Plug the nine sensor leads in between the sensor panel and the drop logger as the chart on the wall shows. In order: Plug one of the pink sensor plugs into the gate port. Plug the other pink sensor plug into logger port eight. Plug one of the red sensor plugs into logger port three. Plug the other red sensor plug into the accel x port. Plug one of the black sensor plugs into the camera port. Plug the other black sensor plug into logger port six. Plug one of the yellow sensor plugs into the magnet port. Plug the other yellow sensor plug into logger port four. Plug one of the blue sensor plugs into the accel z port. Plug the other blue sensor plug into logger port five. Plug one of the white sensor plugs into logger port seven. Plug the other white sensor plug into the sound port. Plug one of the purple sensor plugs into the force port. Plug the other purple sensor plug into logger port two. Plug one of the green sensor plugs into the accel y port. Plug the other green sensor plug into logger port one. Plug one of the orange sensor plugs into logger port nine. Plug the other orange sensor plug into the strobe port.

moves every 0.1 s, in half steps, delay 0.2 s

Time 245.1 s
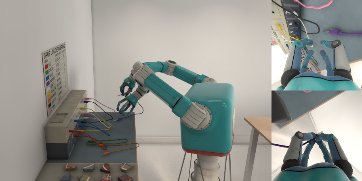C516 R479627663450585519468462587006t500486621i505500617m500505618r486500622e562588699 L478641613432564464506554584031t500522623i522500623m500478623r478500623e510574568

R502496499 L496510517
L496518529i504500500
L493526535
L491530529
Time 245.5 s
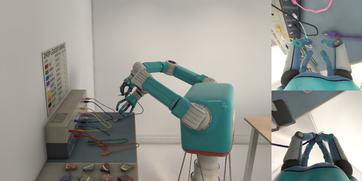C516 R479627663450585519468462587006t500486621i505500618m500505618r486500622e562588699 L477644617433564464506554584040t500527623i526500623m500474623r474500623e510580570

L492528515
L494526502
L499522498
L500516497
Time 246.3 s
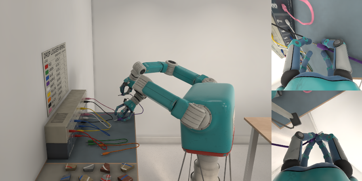C516 R479627663450585519468462587006t500486621i505500618m500505618r486500622e562588699 L475653621432564464506554584040t500526623i527500623m500473623r474500623e510587574

L499508498r498500501
L499514498t500498501i496500500m500505500r502500501
L499516498t500490501i488500500m500512500r510500501
L499516498t500491501m500512500r509500501
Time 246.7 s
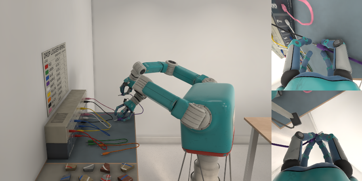C516 R480627663450585519468462587006t500486621i505500618m500505618r486500622e562588699 L475653621432564464506554584038t500524622i527500623m500473623r476500622e510588574

Lt500491501i488500500m500513500r508500501
Lt500497497i492500495m500509495r506500496
Lt500484488i476500482m500525481r524500482
Lt500473477i466500467m500534466r537500465
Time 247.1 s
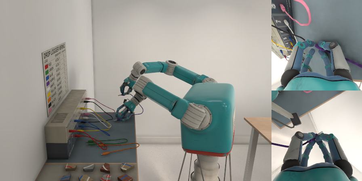C516 R480627663450585519468462587006t500486621i505500617m500505618r486500622e562589699 L475654621432564464506554584015t500515624i514500623m500487623r484500623e510589575

Lt500471476i470500470m500529469r537500464
Li474500475m500525475r536500466
Li474500476m500525476
Lt500472478
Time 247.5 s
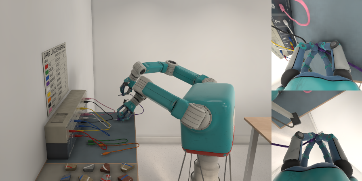C516 R479627663450585519468462587006t500486621i505500617m500505618r486500622e562588699 L475655621433564464506554584006t500515621i505500615m500496615r487500620e510589575

hold
hold
R497486490 L502490499
R492474478 L503474500
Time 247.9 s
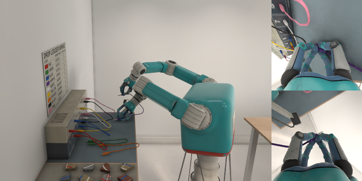C516 R479627663450585519468462587006t500486621i505500618m500505618r486500622e562588699 L475655621433564464506554584006t500515621i505500615m500496615r487500620e510589575

R491464468 L504462499501504502500t500474480i476500479m500523479r534500470
R493462470 L503460497500508500500t500479485i482500486m500517486r528500478
R496474480 L500464494498518501500t500480487i484500488m500516489r526501481
R498488491 L498466491498528501500r526501481
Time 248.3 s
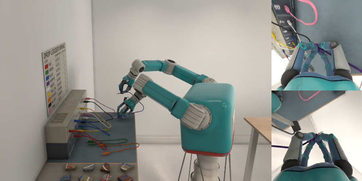C516 R478621658450585519468462587006t500486621i505500618m500505618r486500622e560586695 L475650621432564465508554584006t500515621i505500615m500496615r487500620e510586574

L497468490500532500500m500516488
L497472490500534500500
R502498499 L495474488500536500500
L495472488500536500500
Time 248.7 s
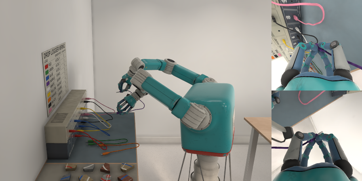C516 R477619656450585519468462587006t500486621i505500618m500505618r486500622e558585692 L474642619425564483528555579006t500515621i506500616m500496615r486500620e507576564

L495468488500536500500
L495466488500536500500
L497464487500534500500
L497464487500534500500
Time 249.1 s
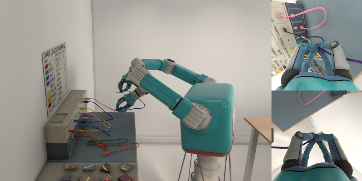C516 R477619656450585519468462587006t500486621i505500618m500505618r486500622e558585692 L473637618423564501547554570006t500515621i506500616m500496615r486500620e505570555

L497464490500536500500
L495466491500534500500
L496474493500526500500r527501481
L498482494500518500500r527501481
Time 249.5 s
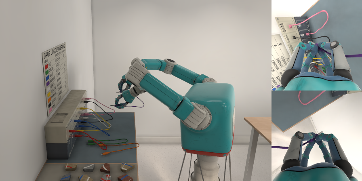C516 R477619656450585519468462587006t500486621i505500618m500505618r486500622e558585692 L472630616426564522564554555006t500515621i506500616m500496615r486500620e502565541

L500488497r527501481
L500494497500502500500r527501481
Lr527501481
Lr527501481
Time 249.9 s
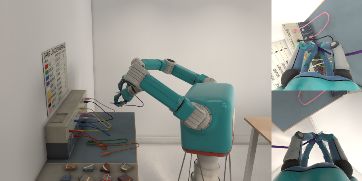C516 R477619656450585519468462587006t500486621i505500618m500505618r486500622e558585692 L471627615429564530569554547006t500515621i506500616m500496615r486500621e501564533

Lr527502481 B500500501
Lr527502481 B501500507
Lr527502481 B503500519
Lr527502481 B505500534
R499496496 L502496496r527502481 B506502545
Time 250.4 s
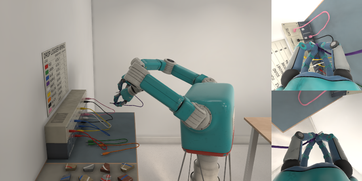C516 R476619655450585518467462587006t500486621i505500618m500505618r486500622e558585692 L470627614429564529569554548006t500515621i506500616m500496615r486500621e501564532

L500498497r527502481 B508503554
Lr527502481 B509506560
Lr527502481 B510508563
R502498499 L502498499r527502481 B511511561
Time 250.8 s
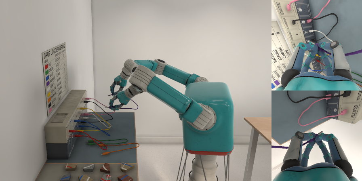C516 R463619636448585510454462580006t500486621i505500618m500505618r486500622e540585687 L464627594425564518560554558006t500515621i506500616m500496615r486500621e507564521

Lr527502481 B511514556
Lr527502481 B510516550
Lr527502481 B509519544
Lr527502481 B508522535
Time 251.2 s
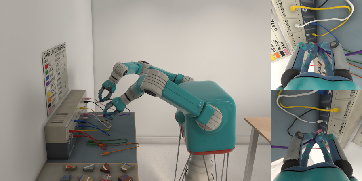C516 R447619600447585496434462565006t500486621i505500618m500505618r486500622e506585667 L460627560423564497543554572006t500515621i506500616m500496615r486500621e522564499

Lr527502481 B506524525
Lr527502481 B504526515
R504494505498500501500 Lr527502481 B502528511
L504494502r527502481 B501528507
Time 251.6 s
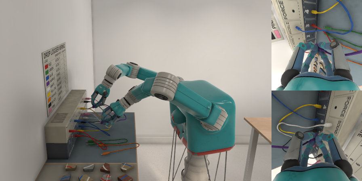C516 R443620583448585490427462557006t500486621i505500618m500505618r486500622e494585658 L460627545424564489534554577006t500515621i506500616m500496615r486500621e529564492

Lr527502481
Lr527503480
R503498500 Lr527503480
Lr527503481
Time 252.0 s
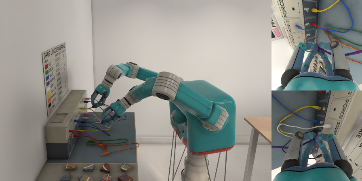C516 R443619583448585489427462557006t500486621i505500618m500505618r486500622e493585657 L460627545424564488534554577006t500515621i506500616m500496615r486500621e530564492

Lr527503481
Lr527503481
Lt501479486r527503480
Lt501479486r527503480
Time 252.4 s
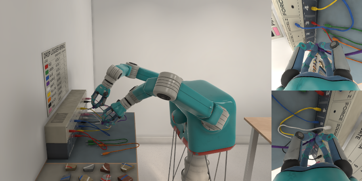C516 R444619582448585489426462556006t500486621i505500618m500505618r486500622e493585657 L461627544424564487533554577006t500515621i506500616m500496615r486500621e531564491

Lr527503481
Lr527503481 B500500500
R496496493500504506500 L491496489500504500500r527503481
R493494480499508514500 L479494476500508500500r527503481
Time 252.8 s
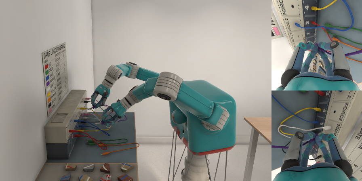C516 R444620581448585488426463556006t500486621i505500618m500505618r486500622e493585656 L462627543425564487533554577006t500515621i506500616m500496615r486500621e532564491

R472498476497514521500 L456500469500514500500r527503481
R465498472496518527500 L443500467500516500500r527503481
R470492465496518529500 L450494466500514500500r527503481
R472494458498516528500t500522485i477500481m500476480r533500474 L456498469501510502500r527503481
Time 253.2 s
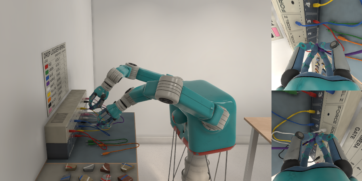C516 R438619577435576493438453564006t500486621i505500618m500505618r486500622e493585650 L452627538424564494540554574006t500515621i506500616m500496615r486500621e532567485

R477498467497512521500t500522486i478500482m500477481 L459516480t501479486r527503480
R488496479498506513500 L465536490t501479486r527503480
R496494493t500523484i476500480m500475478r534500472 L475546498t501479487r527503481e478526514
Rt500526481i473500475m500472473r537500467 L479548500t501479487r527503481
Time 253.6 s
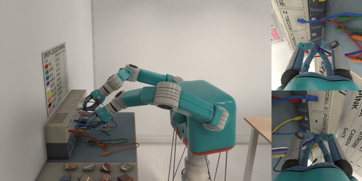C516 R433619570424566498452446569006t500486621i505500618m500505618r486500622e493586642 L444630534423564498543554572006t500515621i506500616m500496615r486500621e530571483

R494498500t500528477i470500470m500470468r540500461 L486532499t501479486r527503480
Rt500529476i469500468m500468466r541500459 L496512498t501479486r527504480
Lt501479486r527504480
R494498500t500529477 Lt501479486r527504480
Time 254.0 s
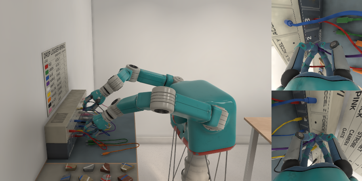C516 R433618570424565499453446570005t500486621i504500617m500505618r486500622e493586640 L440639533423564498543554572006t500515621i506500616m500496615r486500621e526576485

Lt501479486r527504480
Lt501479486r527504480
Lt501479486r527504480
L500500500t501479486r527504480
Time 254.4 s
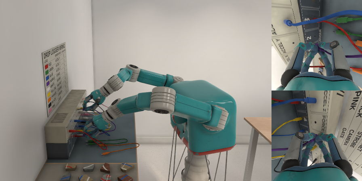C516 R433618570424565499453446570005t500486621i504500617m500505618r486500622e493586640 L440639533423564498543554572006t500515621i506500616m500496615r486500621e526576485

L496516501499506498500t501479486r526504480
L491534502499512498500t501479486r526504480
L486536502500510500500t501479486r526504480
L484528500500508500500t501479486r526504481
L483514501t501479486r526504481
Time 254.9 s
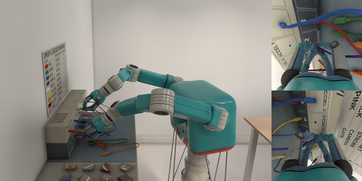C516 R433618570424565499453446570005t500486621i504500617m500505618r486500622e493586640 L439643534424565501546554570006t500515621i506500616m500496615r486500620e525579485

L484506500t501479486r526504481
L484500500t501479486r526504481
L483498499t501479486r526504481
L489498499t501479486r526504481
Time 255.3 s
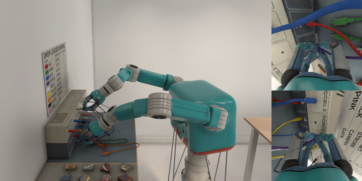C516 R433618569424565499453446570005t500486621i504500617m500505618r486500622e493586640 L435647534424565503549554568006t500515621i506500616m500496615r486500620e523583486

Lt501479486r526504481
Lt501479486r526504481
Lt501479486r526504481
Lt501479486r526504481
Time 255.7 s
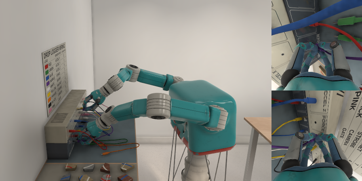C516 R433618569424565499453446570005t500486621i504500617m500505618r486500622e493586640 L433647534424565503549554568006t500515621i506500616m500496615r486500620e522583487

Lt501479486r526505481
Lt501479486r526505481
L493498501t501479486r526505481
Rt500528478r541501458 L486498502t501479486r526505481
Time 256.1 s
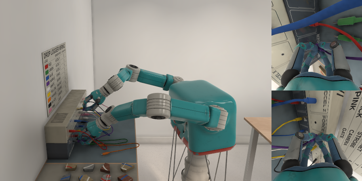C516 R433618569424565499453446570005t500486621i504500617m500505618r486500622e493586640 L433647534424565503549554568006t500515621i506500616m500496615r486500620e522583487

R494498502 L480498501t501479486r526505481
L476498499t501477484i481500485m500518486r528504479
L473500499501500504500t501475481i478500481m500521482r532504474
L475500498501500510500t501472478i475500477m500524477r535504469
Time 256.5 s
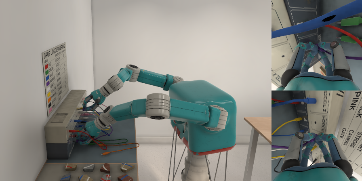C516 R433618569424565499453446570005t500486621i504500617m500505618r486500622e493586640 L431647534424565503549554568006t500515621i506500616m500496615r486500621e522584488

L473500496500500513500t501472477i474500475m500525475r536503467
L477500498499500514500t501473478r536503466
L485500497499500511500t501473479r536503467
Lm500525476r537500465
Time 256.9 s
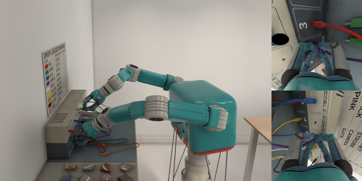C516 R433618569424565498453446570005t500486621i504500617m500505618r486500622e493586640 L427647534421561503546556569005t500514620i505500616m500496615r486500620e520587489

hold
hold
L493498498t500483489i483500487m500517487r526500482
L500498500t500497498i496500498m500503498r505500498
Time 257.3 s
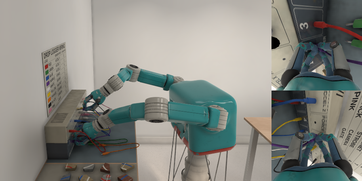C516 R433618569423564498453446570005t500486621i504500617m500505618r486500622e493586640 L426647534418558503544558569005t500514620i505500616m500496615r486500620e520588489

Rr541501458 L503498500t500501500i501500500m500499500r499500500
Rr541501458 Lt500502500i502500500m500498500r498500500
Rr541501458 Lt500502500i502500500m500497500r497500500
Rr541501458 L503498500t500503500i502500500m500497500r497500500
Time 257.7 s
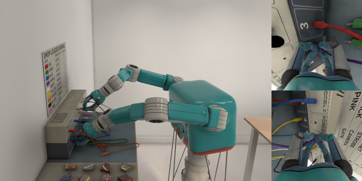C516 R433618569424565498453446570005t500486621i504500617m500505618r486500622e493586640 L427647534418557503543559568009t500516621i508500617m500494616r484500621e520588488

Rr541501457 L511488501e506484498
R496498501r541501457 L521474500
R505502496r541501457 L534472500500500497500i502500500m500498501r499500500
R517506489r541502457 L547478500501500492500t500502501i508500503m500491504r497500501
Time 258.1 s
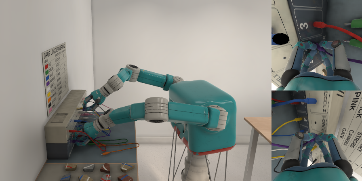C516 R433618569424565498453446570005t500486621i504500617m500505618r486500622e493585640 L428646534418557503543559568015t500519621i510500617m500491616r481500621e522585487

R537510479t499526481i471500472m500470470r539502462 L560482496500498482500t500504502i511500505m500488505r496500501
R550512476t499521486i476500480m500475478r535502471 L571486494499496472500t500504502i511500505m500488505r496500501
R540514479t499520488i478500482m500477481r533502473 L574488495500496469500t500504501i509500503m500491503r497500501
R520516486r533502473 L573490496500496469500t500502501i506500502m500494502
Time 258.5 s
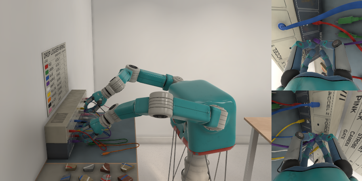C516 R437620567424564498453446570005t500486621i504500617m500505618r486500622e493586639 L438642533422563503547555569023t500521622i515500619m500485619r479500622e525579484

R495516494t499521487r533502473 L573488496500496469500r498500501e526464494
R477514498r533502473 L573486496500496469500m500498501
R477510501t499522486r533502473 L576486496500496466500
R484506500t499522486r533502474 L577488495500496466500
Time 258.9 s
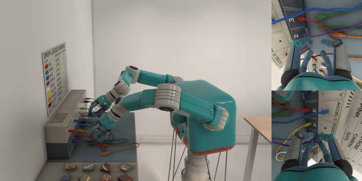C516 R440625563423564498453446570006t500485622i505500618m500505618r487500622e493588636 L456640532441581500557541571036t500525623i524500623m500476623r476500623e533569481

R493502501t499522486r533502474 L573490496501496470500
Rt499522486r533502474 L560492496501496476500
Rt499522486r533502474 L534496497500498484500
Rt499522486r533502474
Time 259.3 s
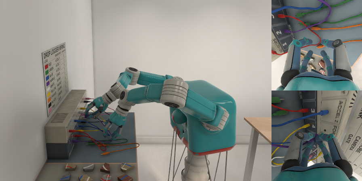C516 R437626563423564498453446570006t500485622i505500618m500505618r487500622e493589635 L471639531460591499563528572036t500525623i525500623m500475623r475500623e536567478

Rt499522486r533502474
Rr533502474
Rr533502474
Rr533502474
